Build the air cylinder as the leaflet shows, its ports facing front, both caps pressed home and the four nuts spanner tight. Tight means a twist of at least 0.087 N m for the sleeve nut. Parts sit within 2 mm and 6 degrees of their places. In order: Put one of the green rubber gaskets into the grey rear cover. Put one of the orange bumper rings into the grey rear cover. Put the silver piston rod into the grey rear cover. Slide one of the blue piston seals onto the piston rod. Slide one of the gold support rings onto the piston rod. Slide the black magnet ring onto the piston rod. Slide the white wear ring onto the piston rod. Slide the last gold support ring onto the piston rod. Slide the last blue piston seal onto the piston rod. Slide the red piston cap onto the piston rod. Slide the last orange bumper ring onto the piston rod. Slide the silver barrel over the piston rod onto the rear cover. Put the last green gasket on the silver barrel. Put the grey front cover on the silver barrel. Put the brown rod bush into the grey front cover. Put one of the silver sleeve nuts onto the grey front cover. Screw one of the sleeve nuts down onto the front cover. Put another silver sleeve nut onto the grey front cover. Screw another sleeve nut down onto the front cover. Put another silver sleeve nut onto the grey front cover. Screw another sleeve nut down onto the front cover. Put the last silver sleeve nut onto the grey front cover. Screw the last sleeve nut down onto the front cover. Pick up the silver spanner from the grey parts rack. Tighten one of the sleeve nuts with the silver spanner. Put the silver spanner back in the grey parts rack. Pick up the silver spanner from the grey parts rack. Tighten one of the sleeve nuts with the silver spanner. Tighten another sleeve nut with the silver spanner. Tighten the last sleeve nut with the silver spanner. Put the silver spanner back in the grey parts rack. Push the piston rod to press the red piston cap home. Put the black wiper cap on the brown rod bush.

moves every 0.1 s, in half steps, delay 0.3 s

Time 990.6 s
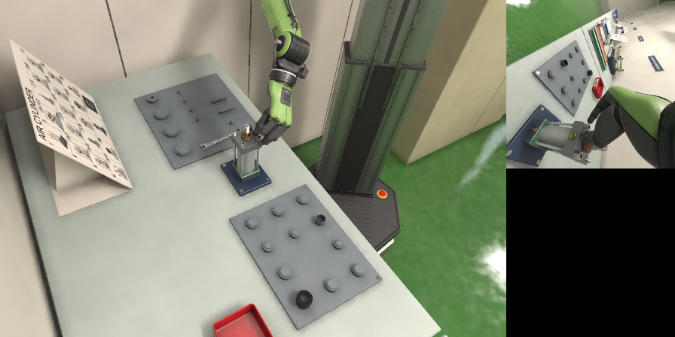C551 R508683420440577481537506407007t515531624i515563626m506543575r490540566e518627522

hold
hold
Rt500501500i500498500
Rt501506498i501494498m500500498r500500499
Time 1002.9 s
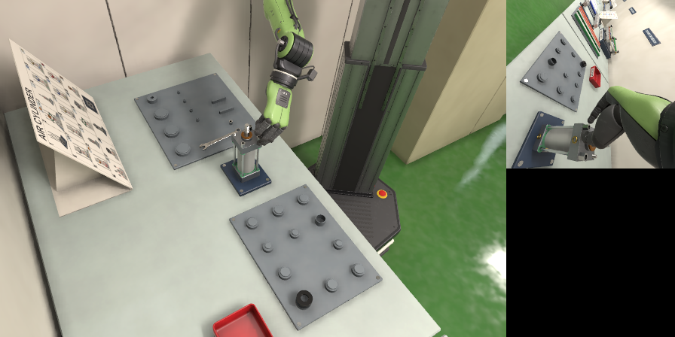C551 R508682420447584492517502401008t515530624i515563625m506544574r490541566e519629519

R503502503501476514500t500503500i500498500
R503502503501482511500t500501500i500500501
R500502503500490506500t500502500i500498500
Rt500500501i500499500
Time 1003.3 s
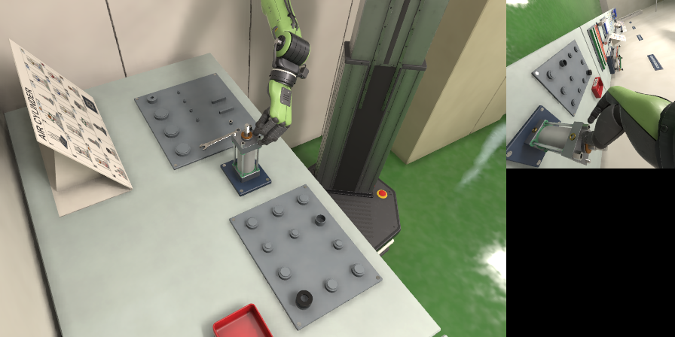C551 R508683420440578480537505407007t515531624i515563625m506544574r490541566e518627522

R500500500
Rt500502500i500498500
Rt500504499i500498500
Rt501508498i501493498m500500498r500500498
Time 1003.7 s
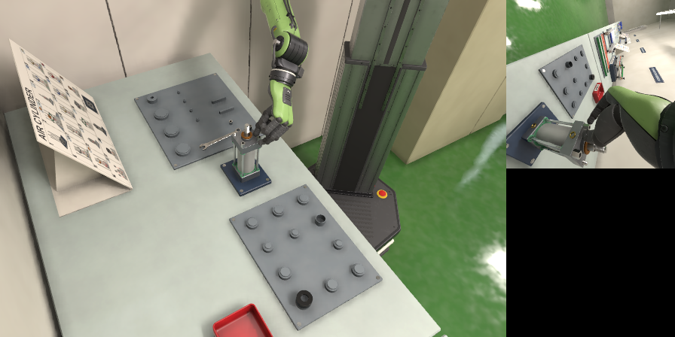C551 R508683420438575477542506410005t515532625i516561625m506544574r490541566e517627523

Rt500501500i500498500m501500500r500499500
Rt500505499i500496499m500500499
Rt501509497i502492497m500500497r500500498
Rt501513496i502489496r500500497
R500500500500504497500m500500497r500500497
R501498499501510493500m500500497r500500497
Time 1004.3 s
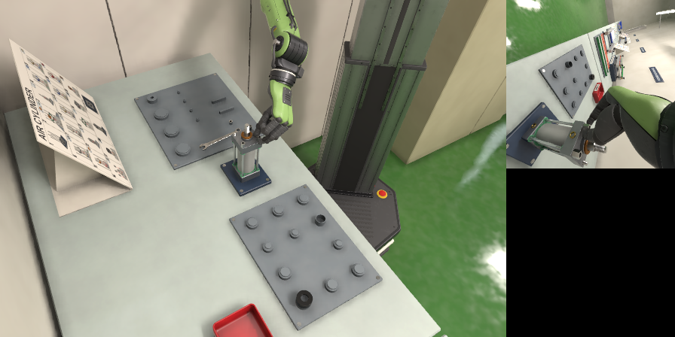C551 R508683420438575477542506409001t515535624i516558625m506544573r490540566e517627523

R500498497501518490500i501489496m500500497r500500497
R500498497501526484500m500500497r500500497
R498498496499528483500m500500497r500501497
R498498496501528484500
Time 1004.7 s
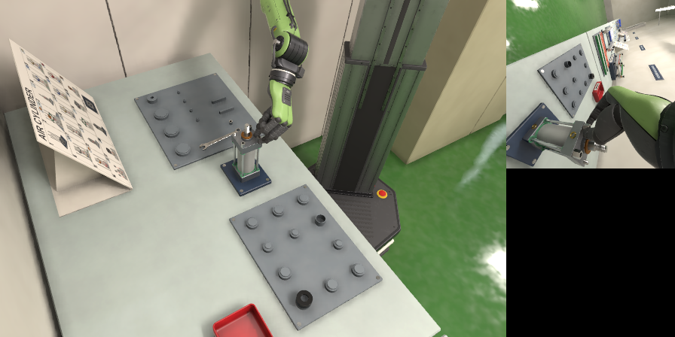C551 R508683420439577479539506408000t515537624i516557625m506544570r490540562e518627522

R498498496501530484500t502512496m500500497r500501498
R498498496501530484500
R497498497499530486500m500501498r500501498
R497498497499530486500
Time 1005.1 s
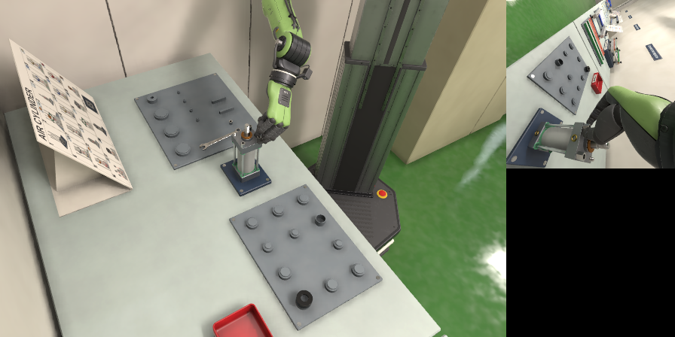C551 R508683420445583490521502402000t515537624i516557625m506544566r490541558e519629520

R499498499499530486500
R499498499499532486500
R497498497499532486500
R497498497499532486500
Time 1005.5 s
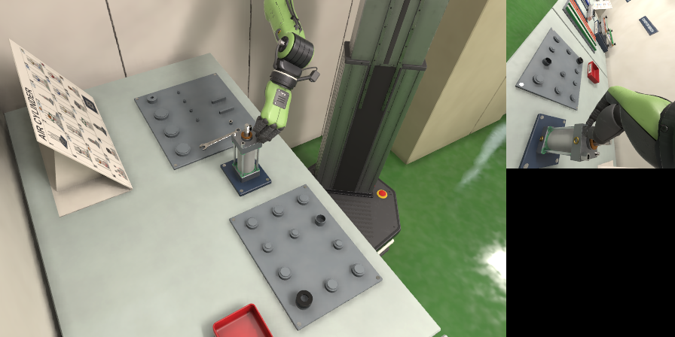C551 R508683420455589502497501400000t515540623i517554624m506545563r490542556e521632515

R496498499498532487500
R496498499499532489500
R497500497499532489500
R497500497499532489500
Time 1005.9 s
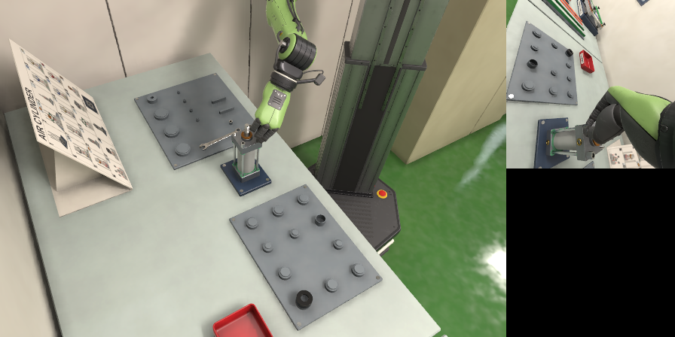C551 R508683420466594510474501403000t515540623i517554624m506545563r490542556e522634511

R497500500500528492500
R497500500500522494500t501508497i501494498m500500499r500501500
R500500500500512497500t500502499i500498499m500500501r500500501
R500500500t500498500i500501500
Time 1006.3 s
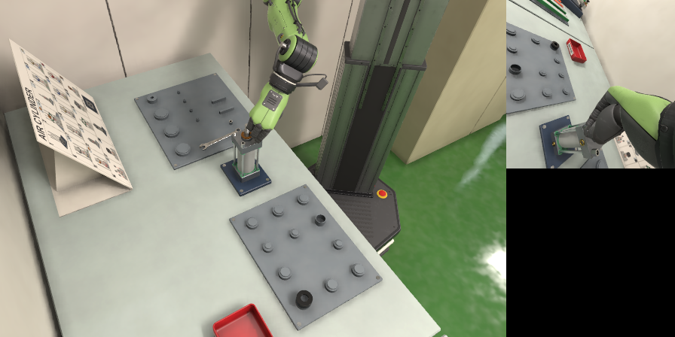C551 R508683420478596516453504412000t515540623i517553623m506545563r490542556e523636507

R500500500500502500500t501496500i500503500m500499502r500499501
Rt501494500i499505500r500499501
R500500500500500500500m500500502r500499502
Rt500496501i499504501m500500504r500499504
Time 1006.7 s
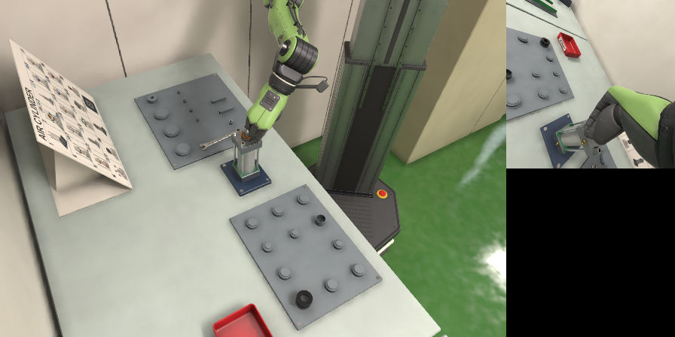C551 R508682420481597518446505416000t514538623i517555624m506545564r490542557e524637506

Rt500497501i499503501m500500506r500499506
Ri499503501m499499505
Rm499499503r500500503
Rm500500502
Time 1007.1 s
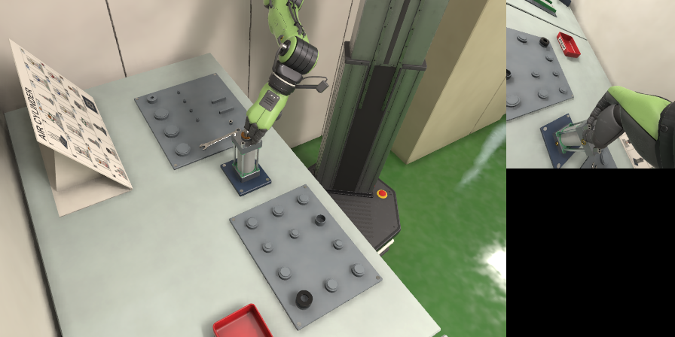C551 R508682420481597518446505416005t515532624i516560624m507544568r490541560e523637506

Rm500500502r500500501
Ri500501500r500500501
Rr500500501
Rr500500501
Rt500499500m500500501r500500501
R501500501501496501500
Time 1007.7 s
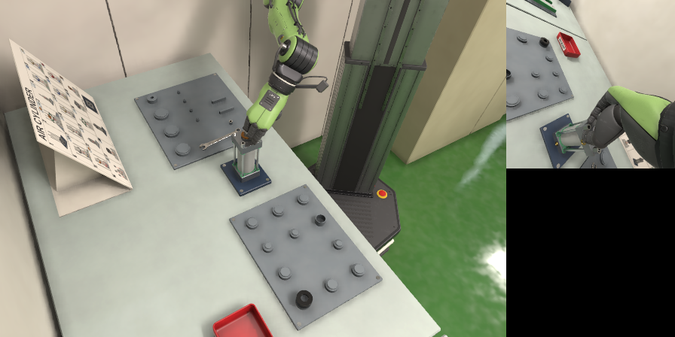C551 R508682420481597518446505416008t515531624i516563625m507544573r490540565e523637506

R501500501500488503500
R503500500500480506500
R503500500500472508500
R504500501501468511500
R504500501501468511500
